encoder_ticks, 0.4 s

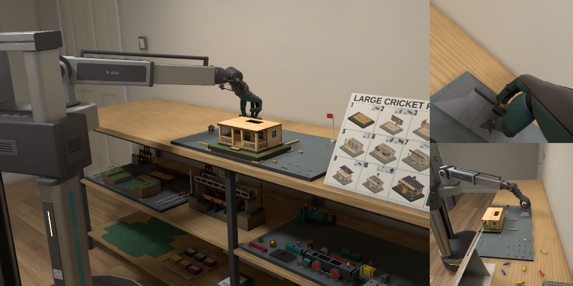R joints 39 82 246 13 -47 -22, 718 -481 62, 0 0 -100, 92 -39 0, 33, tips 15 24 122, 24 71 123, 6 72 123, -8 32 78, -19 33 70. Torso joints 715. Base. Camera -1271 -1240 550, 87 41 -27, 41 -91 -5
2490,2979,246,2201,1519,1795,33,15,24,122,24,71,123,6,72,123,-8,32,78,-19,33,70,715,0,0,2048

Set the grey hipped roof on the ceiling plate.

2490,2979,246,2200,1519,1795,20,15,29,122,24,63,123,6,66,123,-9,31,78,-18,33,71,715,0,0,2048
